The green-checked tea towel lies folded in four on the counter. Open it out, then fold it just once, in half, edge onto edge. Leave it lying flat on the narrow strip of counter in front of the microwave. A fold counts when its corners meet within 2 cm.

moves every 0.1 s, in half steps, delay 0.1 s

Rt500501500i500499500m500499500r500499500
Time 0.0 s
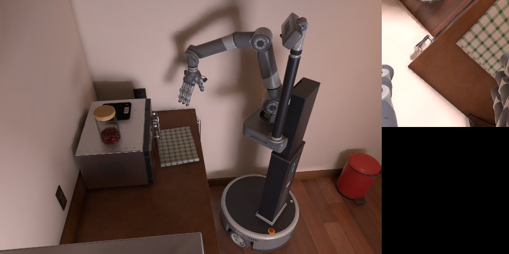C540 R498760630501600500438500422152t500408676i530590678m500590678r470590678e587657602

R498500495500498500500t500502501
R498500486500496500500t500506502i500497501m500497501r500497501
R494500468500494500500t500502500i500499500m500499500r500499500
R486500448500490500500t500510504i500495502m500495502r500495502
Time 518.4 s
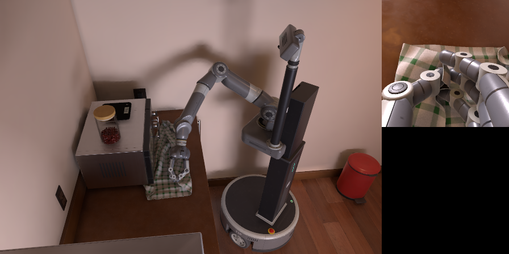C540 R474804499489570429402481496000t500493674i530499676m500514681r470498676e535714621

hold
R502504501
R502508501
R500510500
R501510498
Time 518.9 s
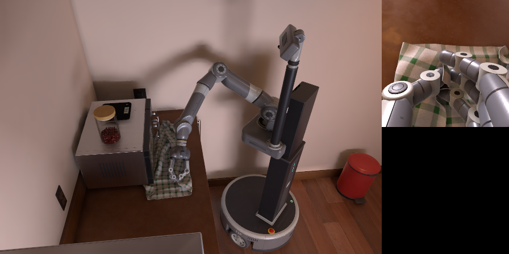C540 R474805499489570430402481496000t500493674i530499676m500514681r470498676e535714621

R501508498
R500506500
R497504501
R498504499
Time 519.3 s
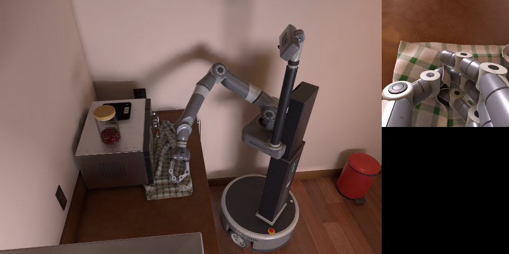C540 R474807499489570429402481496000t500493674i530499676m500514681r470498676e534715621

R500504500
R500504500
R502504501
R502506501t500506498i500501501r500501501
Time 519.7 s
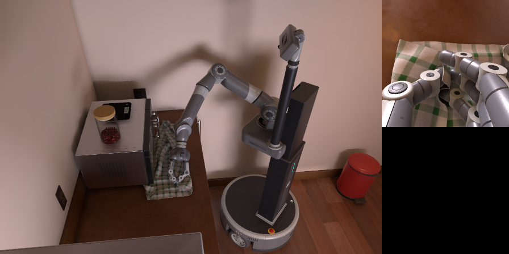C540 R473808499489570429402480496000t500493674i530499676m500514681r470497676e534716620

R500500500t500507497i500500501r500501500
hold
R500500500
hold
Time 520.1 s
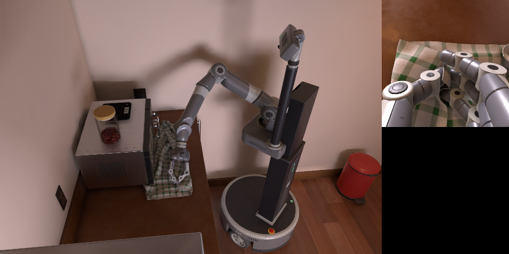C540 R473808499489570430402480496000t500493675i530500676m500514681r470498676e534715620

Ri500500499r500499500
hold
Rt500504498i500502500m500489496r500501501
R502502501t500502499i500503501m500490496r500502501
R502504501
R500506500
R500506500t500504498m500489496
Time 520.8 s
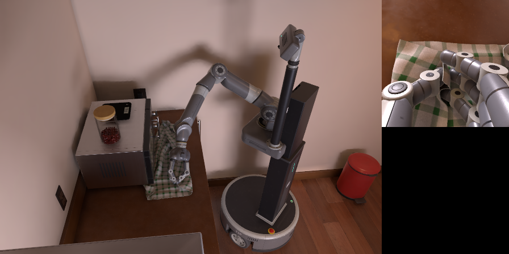C540 R474808499489570429402480496000t500492675i530502676m500514681r470499676e534715620

R504506502t500505498i500499500r500501501
R508506502t500506498m500488496r500500501
R515506501t500507497i500498499r500499500
R522506500t500508497m500488495
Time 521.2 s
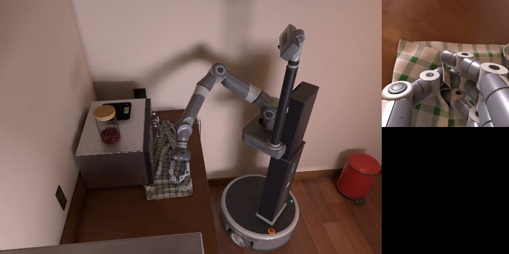C540 R474808499488570430402480497000t500492675i530501677m500513681r470501677e534715620

R530506498r500496498
R535506498i500499500
R538506500
R541506499
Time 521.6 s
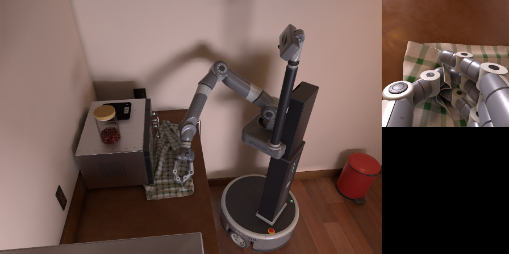C540 R480808499488570430402480497000t500493675i530500676m500514681r470502677e536712621

R544506498m500487495
R548506498
R550506499
R547506500
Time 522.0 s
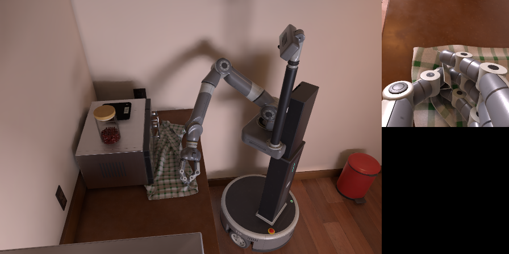C540 R489808499488570430402479497000t500493675i530500676m500514681r470502677e539708621

R547506500
R548504498
R547506497
R542506497
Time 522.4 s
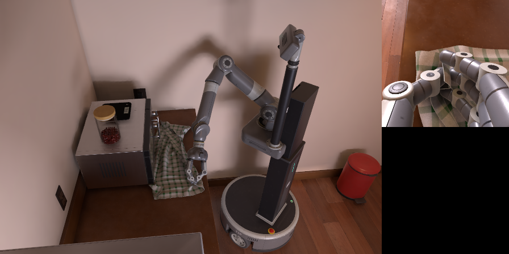C540 R499808499488570430402479496000t500493675i530500676m500514681r470502677e543703621

R538506500
R536506500
R531506500
R525506499
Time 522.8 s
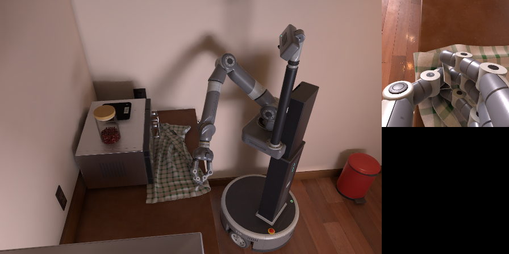C540 R506808498488570430402479496000t500493675i530500676m500514681r470502677e545700620

R519506498
R514504498
hold
hold
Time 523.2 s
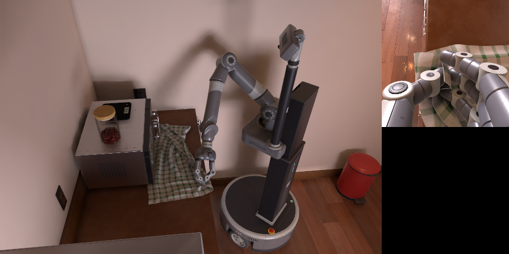C540 R509808498488570430402480496000t500493675i530500676m500514681r470502677e547698620

R500498500500500500500
R497494501
R494488503499500497500t500506497m500488495
R486482506t500503499i500502501m500490496r500501501
